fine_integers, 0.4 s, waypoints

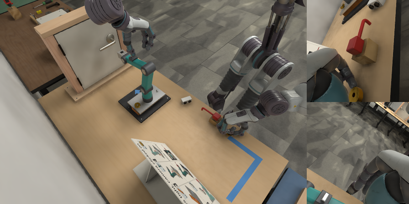R 579 -97 1112, 0 0 -100, -93 -37 0, 46, tips 21 25 153, 29 91 155, 6 91 155. L 281 261 743, 20 26 -95, -87 49 -5, 16, tips 24 -32 133, 26 -81 135, 9 -55 92. Base. Camera 736 520 1577, -18 -58 -80, -93 38 -6
57912,-9729,111176,26021,-17592,-57,4643,2124,2465,15341,2950,9146,15457,580,9150,15460,28100,26072,74272,-14415,24345,1798,1581,2433,-3159,13325,2594,-8104,13515,870,-5457,9224,0,0,0

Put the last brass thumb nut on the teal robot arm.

57915,-9727,111180,26021,-17593,-56,4630,2106,2478,15341,2945,9140,15459,584,9156,15456,28065,26158,77721,-14411,24340,1793,0,2453,-4069,13055,2691,-7260,13183,872,-5385,8518,-1,8,1
